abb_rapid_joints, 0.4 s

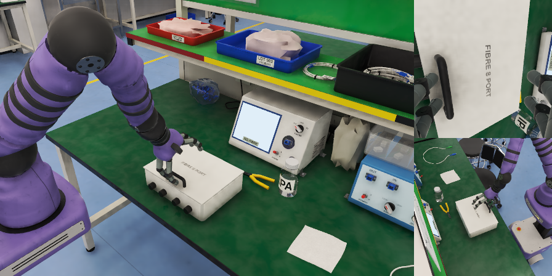R joints 75 41 61 142 53 -25 -86, 468 -121 879, 52 0 -85, 85 0 52, 109, tips 18 -62 146, 18 63 146, -18 63 146, -18 -63 146. Torso joints 529. Camera -105 -730 1504, 63 56 -54, 67 -75 0
MoveAbsJ [75.4,41.1,61.0,141.8,52.5,-24.8,-86.0], vmax, fine, tool0;
g_MoveTo 109.1;
Set_thumb [18.4,-62.4,146.2];
Set_index [18.4,62.6,146.5];
Set_middle [-18.4,62.8,146.5];
Set_ring [-18.4,-62.8,146.5];
Set_torso [529.1];

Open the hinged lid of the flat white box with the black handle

MoveAbsJ [71.0,35.1,57.3,138.9,60.3,-18.5,-89.6], vmax, fine, tool0;
g_MoveTo 109.4;
Set_thumb [18.4,-62.7,146.1];
Set_index [18.4,63.0,146.4];
Set_middle [-18.4,63.2,146.4];
Set_ring [-18.4,-63.1,146.4];
